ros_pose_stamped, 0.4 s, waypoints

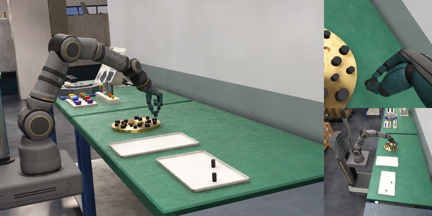R 549 184 80, 0 0 -100, 98 20 0, 4, tips 13 28 105, 13 50 105, 6 37 55. Base. Camera -62 -1412 441, 37 91 -20, 92 -38 -5
pose: {position: {x: 0.5491, y: 0.1843, z: 0.0802}, orientation: {x: 0.634, y: 0.773, z: -0.002, w: 0.000}}
gripper: {position: 0.0035}
thumb: {thumb_x: 0.0129, thumb_y: 0.0278, thumb_z: 0.1045}
index: {index_x: 0.0130, index_y: 0.0505, index_z: 0.1055}
middle: {middle_x: 0.0056, middle_y: 0.0375, middle_z: 0.0552}
base: {forward: 0.0000, left: 0.0000, turn_left: 0.000}

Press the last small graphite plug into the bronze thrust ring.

pose: {position: {x: 0.4907, y: 0.3292, z: 0.0714}, orientation: {x: 0.570, y: 0.821, z: -0.001, w: 0.001}}
gripper: {position: 0.0000}
thumb: {thumb_x: 0.0133, thumb_y: 0.0338, thumb_z: 0.1029}
index: {index_x: 0.0141, index_y: 0.0435, index_z: 0.1035}
middle: {middle_x: 0.0055, middle_y: 0.0369, middle_z: 0.0554}
